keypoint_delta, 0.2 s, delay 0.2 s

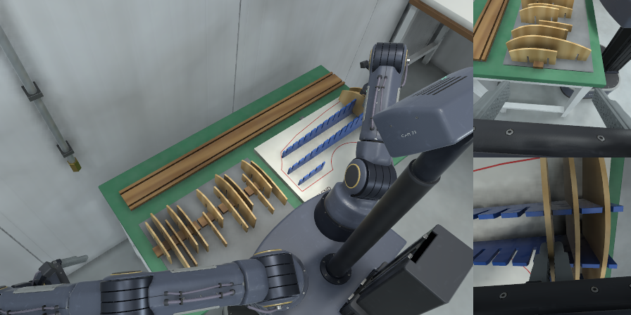R 591 1084 1014, -1 100 -1, 79 1 61, 6. L -321 980 270, 61 64 46, 61 0 -79, 110. Base. Camera 1191, 5 83 56, 100 -5 0

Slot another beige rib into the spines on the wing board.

R500510499504501504495500498 L500500500 B500500500
